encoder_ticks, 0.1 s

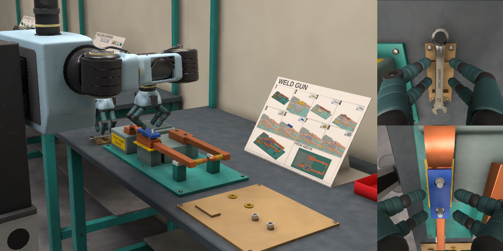R joints 88 -5 -97 74 -91 82 -95, 434 107 118, 1 0 -100, 99 -11 1, 37, tips 19 -26 111, 19 27 111, -19 27 111, -19 -26 111. L joints 98 72 -122 93 -89 65 103, 449 427 40, 0 0 -100, 11 99 0, 27, tips 19 22 131, 19 -22 131, -19 -22 131, -19 22 131. Torso joints 764. Base. Camera -527 -1288 611, 61 75 -27, 78 -63 1
3051,1996,942,2889,1018,2983,964,37,19,-26,111,19,27,111,-19,27,111,-19,-26,111,3161,2872,656,3104,1039,2789,3221,27,19,22,131,19,-22,131,-19,-22,131,-19,22,131,764,0,0,2048

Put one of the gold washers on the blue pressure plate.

3096,2079,973,2982,1049,3026,981,32,19,-24,109,19,24,109,-19,24,109,-19,-24,109,3162,2872,656,3106,1038,2789,3222,27,19,22,131,19,-22,131,-19,-22,131,-19,22,132,764,0,0,2048
